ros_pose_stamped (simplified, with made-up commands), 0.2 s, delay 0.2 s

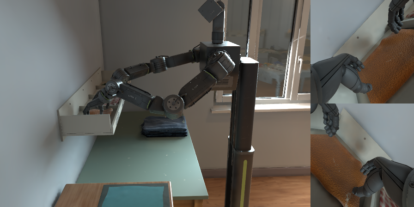R 696 60 388, 14 3 -99, 97 18 14, 45, tips 13 10 104, 17 68 105, 3 68 105, -11 68 102, -23 69 91. L 696 232 389, 14 -2 -99, -98 13 -14, 45, tips 13 -10 105, 18 -68 105, 3 -67 105, -10 -68 102, -23 -70 92. Base. Camera 354 1501 867, 3 -95 -31, -100 -2 -2
right_pose: {position: {x: 0.6955, y: 0.0600, z: 0.3880}, orientation: {x: 0.639, y: 0.766, z: 0.054, w: 0.045}}
right_gripper: {position: 0.0450}
right_thumb: {thumb_x: 0.0126, thumb_y: 0.0101, thumb_z: 0.1044}
right_index: {index_x: 0.0174, index_y: 0.0677, index_z: 0.1052}
right_middle: {middle_x: 0.0035, middle_y: 0.0676, middle_z: 0.1051}
right_ring: {ring_x: -0.0107, ring_y: 0.0680, ring_z: 0.1019}
right_little: {little_x: -0.0227, little_y: 0.0693, little_z: 0.0912}
left_pose: {position: {x: 0.6959, y: 0.2325, z: 0.3887}, orientation: {x: -0.656, y: 0.752, z: -0.052, w: 0.046}}
left_gripper: {position: 0.0448}
left_thumb: {thumb_x: 0.0127, thumb_y: -0.0101, thumb_z: 0.1045}
left_index: {index_x: 0.0177, index_y: -0.0677, index_z: 0.1054}
left_middle: {middle_x: 0.0032, middle_y: -0.0672, middle_z: 0.1050}
left_ring: {ring_x: -0.0104, ring_y: -0.0682, ring_z: 0.1021}
left_little: {little_x: -0.0228, little_y: -0.0695, little_z: 0.0918}
base: {forward: 0.0000, left: 0.0000, turn_left: 0.000}

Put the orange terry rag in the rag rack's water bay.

right_pose: {position: {x: 0.6741, y: 0.0557, z: 0.3930}, orientation: {x: 0.639, y: 0.766, z: 0.053, w: 0.044}}
right_gripper: {position: 0.0445}
right_thumb: {thumb_x: 0.0125, thumb_y: 0.0100, thumb_z: 0.1044}
right_index: {index_x: 0.0173, index_y: 0.0673, index_z: 0.1051}
right_middle: {middle_x: 0.0035, middle_y: 0.0669, middle_z: 0.1050}
right_ring: {ring_x: -0.0106, ring_y: 0.0675, ring_z: 0.1019}
right_little: {little_x: -0.0227, little_y: 0.0690, little_z: 0.0921}
left_pose: {position: {x: 0.6708, y: 0.2330, z: 0.3937}, orientation: {x: -0.656, y: 0.752, z: -0.052, w: 0.045}}
left_gripper: {position: 0.0438}
left_thumb: {thumb_x: 0.0126, thumb_y: -0.0104, thumb_z: 0.1045}
left_index: {index_x: 0.0177, index_y: -0.0678, index_z: 0.1054}
left_middle: {middle_x: 0.0033, middle_y: -0.0666, middle_z: 0.1050}
left_ring: {ring_x: -0.0104, ring_y: -0.0685, ring_z: 0.1021}
left_little: {little_x: -0.0227, little_y: -0.0698, little_z: 0.0918}
